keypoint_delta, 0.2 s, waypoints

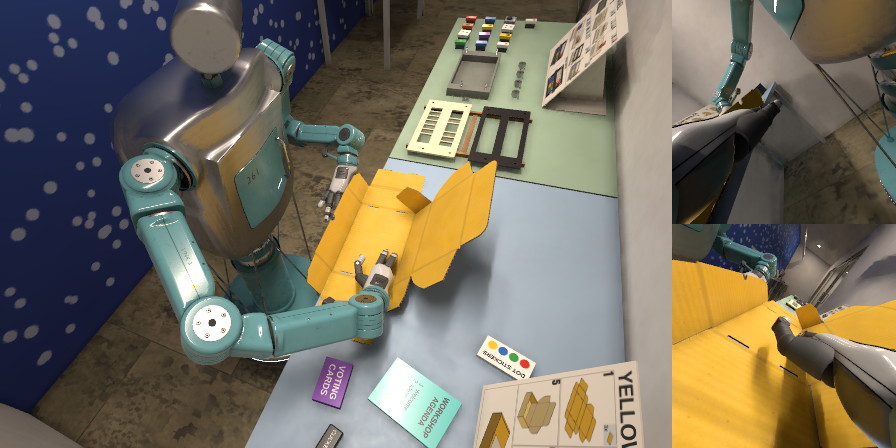R 6 823 499, -4 95 30, 45 -25 86, 37, tips 70 89 65, 27 139 102, 4 142 112. L -86 852 795, -6 95 -31, 22 32 92, 28, tips 56 -104 75, 27 -144 97, 4 -151 106. Base. Camera 1590, -8 75 65, 99 11 0

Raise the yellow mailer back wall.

R501504500502499504498501496t500501498i500500500m500500500 L500501500500501504498498496t500500500i500500500m500497496 B500500500
